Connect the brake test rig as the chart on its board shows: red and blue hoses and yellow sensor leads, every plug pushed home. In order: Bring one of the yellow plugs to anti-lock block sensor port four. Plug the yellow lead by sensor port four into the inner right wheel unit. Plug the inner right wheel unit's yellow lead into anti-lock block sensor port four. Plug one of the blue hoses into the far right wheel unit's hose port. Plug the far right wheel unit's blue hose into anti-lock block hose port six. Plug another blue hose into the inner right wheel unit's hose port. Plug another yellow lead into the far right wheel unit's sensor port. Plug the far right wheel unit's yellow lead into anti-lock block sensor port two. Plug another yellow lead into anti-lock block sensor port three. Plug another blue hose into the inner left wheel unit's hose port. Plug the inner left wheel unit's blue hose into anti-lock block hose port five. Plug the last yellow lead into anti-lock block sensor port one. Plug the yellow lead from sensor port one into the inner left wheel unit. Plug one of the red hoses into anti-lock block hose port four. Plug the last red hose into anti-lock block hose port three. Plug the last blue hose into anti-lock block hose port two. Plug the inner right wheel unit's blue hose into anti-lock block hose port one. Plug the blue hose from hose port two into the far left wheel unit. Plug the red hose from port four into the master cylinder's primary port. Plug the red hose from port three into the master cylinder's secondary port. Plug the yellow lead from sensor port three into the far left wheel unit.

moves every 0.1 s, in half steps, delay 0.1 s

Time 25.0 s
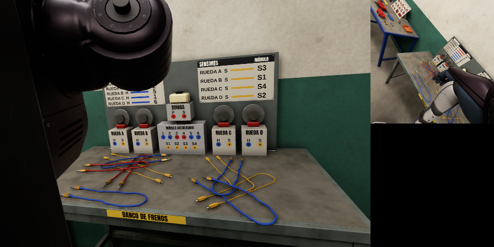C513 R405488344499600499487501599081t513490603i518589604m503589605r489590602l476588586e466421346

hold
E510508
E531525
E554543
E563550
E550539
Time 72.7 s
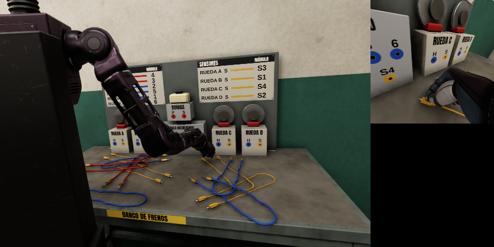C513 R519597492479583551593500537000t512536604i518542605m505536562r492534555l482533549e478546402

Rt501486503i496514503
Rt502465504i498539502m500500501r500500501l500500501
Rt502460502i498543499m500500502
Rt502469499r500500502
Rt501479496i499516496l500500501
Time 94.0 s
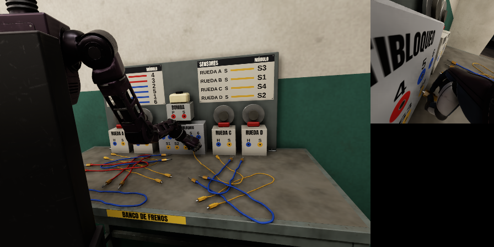C513 R508596510511589544597500476001t514528592i516546592m505538553r491536547l481536542e457547434

R494500502
R494502502
R494498500
R494496502
R495498503t505524481i504482486
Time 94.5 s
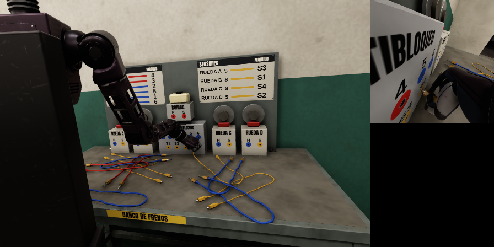C513 R507596510511589544597500476001t515528592i516546592m505538553r491536547l481536542e456547434

R495498505t505520485i503485490m500500499r500501500
R497498505t505521484
Rt505523482i504482488
R501496504t504524481i504481486
R502494501
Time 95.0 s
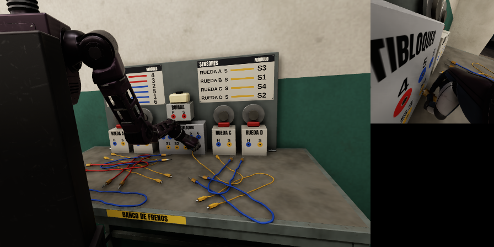C513 R507596510511589544597500476001t516528592i515546592m505538552r491537547l481536542e456547434

hold
R502498499
R503498497i504480484
R504498499
R502498501
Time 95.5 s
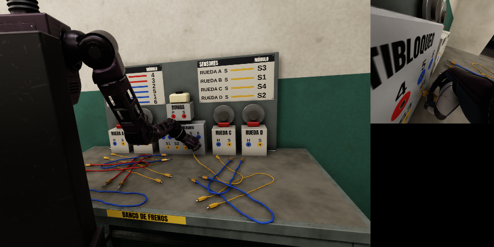C513 R507595510511589544597500476001t515529591i516547594m505538552r491537547l481536542e456547434

Rt505522483i505479482m500500501
R499498502t504520485i505478480
R499500502t500510499i504483485
R499500502t499505505i503486489
R498498499t500503506i503488491r500499500
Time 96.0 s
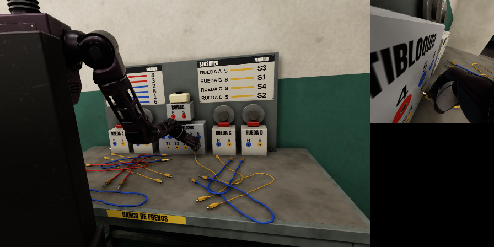C513 R508595510511589544597500476000t518546578i517538589m505538553r491537547l481536542e456547434

Rt498497508i501494495m500500501r500499501l501499501
Rt498496508i501494495m500499502r500499502l501499502
Rt499500506i502491492m500499503r500499502l501499502
Rt500502504i503487489m500500502
Rt499501504i502488490
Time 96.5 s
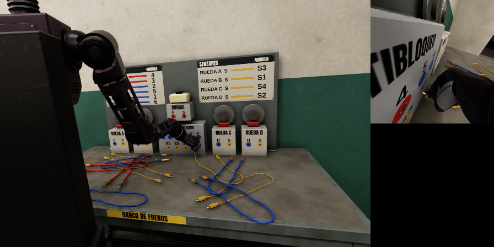C513 R508595510511589544597500476000t517547580i517540591m505537555r491535549l482535544e456547434

Rt499499506i502490492
Rt499498506
Rr500500501l500500501
Rt499499505
Ri502490491
hold
hold
Ri502489491
Rt499500505
Rr500500499
Rt499499505
Ri502490492
hold
hold
Rt500500505i503489491
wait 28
Rt500499506i502491494
Rt499491515i499501506m500499501r500500501
Rt496471524i496524515m500500502
Rt496454524i496540512m500498504r500499504l501499502
Rt495452515i497539504m500498504r500500503l500499503
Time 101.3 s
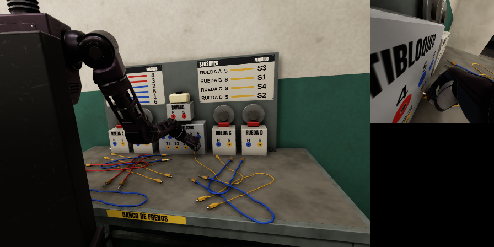C513 R508595510511589544597500476000t515536596i513553603m505537557r492535550l482534545e456547434

Rt499464504i500525499m500500505r500500503l500500503
Rt500481498i501512498r500500502l500500502
Rt501490498i501505499
Rr500500501
R498494492r500500501l500500501
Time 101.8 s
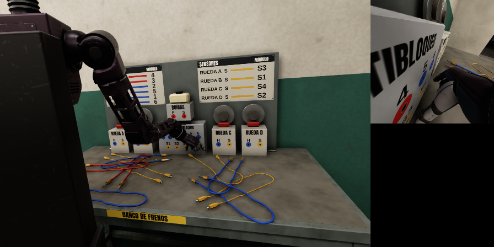C513 R508595510511589544597500476059t513491604i513588604m505537562r492534554l482534549e456547434

R497488482
R496482468r500499501l500499501
R497476457
R505478457500496500500
R513488463500486500500
